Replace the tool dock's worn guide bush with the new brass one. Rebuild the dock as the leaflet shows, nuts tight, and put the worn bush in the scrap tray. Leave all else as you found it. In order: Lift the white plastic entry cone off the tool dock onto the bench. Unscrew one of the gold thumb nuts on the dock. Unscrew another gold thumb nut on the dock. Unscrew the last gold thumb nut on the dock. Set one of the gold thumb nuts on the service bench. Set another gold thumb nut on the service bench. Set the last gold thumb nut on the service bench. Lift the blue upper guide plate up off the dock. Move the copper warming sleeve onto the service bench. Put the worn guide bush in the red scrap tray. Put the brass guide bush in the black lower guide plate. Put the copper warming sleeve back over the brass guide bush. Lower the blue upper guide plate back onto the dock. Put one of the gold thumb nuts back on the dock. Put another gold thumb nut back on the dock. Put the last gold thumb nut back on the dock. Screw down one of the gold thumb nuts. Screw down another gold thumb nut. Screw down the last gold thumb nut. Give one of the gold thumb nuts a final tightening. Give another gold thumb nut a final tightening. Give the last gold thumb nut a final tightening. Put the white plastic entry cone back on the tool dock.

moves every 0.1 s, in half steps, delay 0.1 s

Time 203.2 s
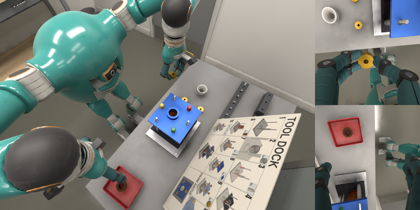C562 R457601260487599510422483560126t500425646i512574646m488574647e392561246 L507604336500600500433499426016t500517645i512483647m488484646e528558403

L458490406500436500500e464470405
L458500400500432498500e458478402
L458502400500432498500e452482404
L456500400498432500500e444484406
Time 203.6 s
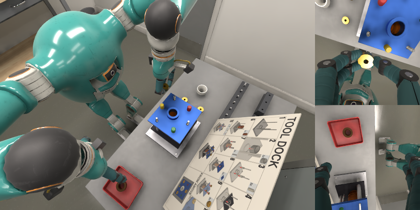C562 R457601260487599510422483560126t500425646i512574646m488574647e392561246 L498601315500600500476500403016t500517645i512483647m488484646e519553382

L458500408498436500500
L469502429498452498500
L480504451498468498500
L489514474498482500500
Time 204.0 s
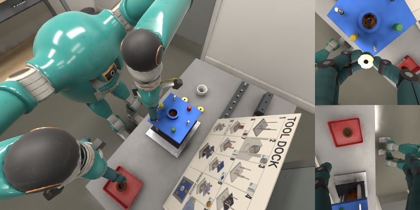C562 R457601260487599510422484560126t500425646i512574646m488574647e392561246 L490601297500600500518500402016t500517645i512483647m488484646e509552367

L496518490500492500500
L500512498500498500500
hold
hold
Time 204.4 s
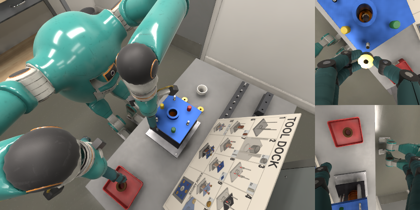C562 R457601260487599510422484560126t500425646i512574646m488574647e392561246 L489604294500600500524500403016t500517645i512483647m488484646e508553366

L510502502
L520506503
L520510503
L514514501
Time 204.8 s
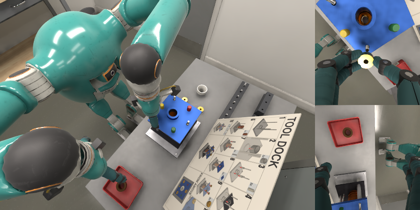C562 R457601260487599510422484560126t500425646i512574646m488574647e392561246 L491605295500600500524500403016t500517645i512483647m488484646e510554367

L508520500
L504524500
L500524500t500477489m500519492
L500520500
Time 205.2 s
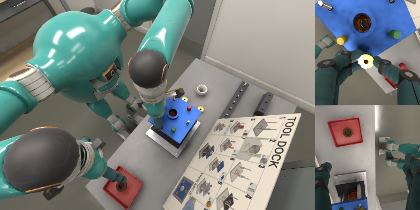C562 R457601260487599510422484560126t500425646i512574646m488574647e392561246 L493610295500600500523500403016t500517645i512483647m488484646e512556367

hold
hold
L500502500
hold
L500502500500508500500
